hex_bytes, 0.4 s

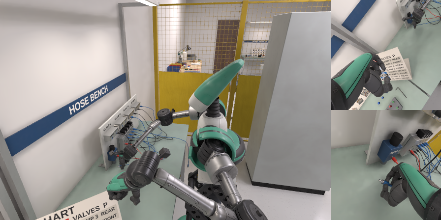R -293 829 967, -20 98 -8, -36 0 93, 0, tips 18 36 105, 19 56 107, 7 44 69, -10 40 61, -21 39 55. L -124 506 438, 0 100 0, 81 0 -59, 10, tips 18 -29 106, 18 -65 107, 6 -43 74, -10 -40 65, -21 -39 59. Base. Camera 886, 0 40 92, 100 1 0

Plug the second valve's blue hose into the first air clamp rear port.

7FA8047C480480A81DFFF8008008007FF7F37F08018017DC8028047DA7F58087E1800800800800800800E47800800800800800800800800800800800800800800800800800800
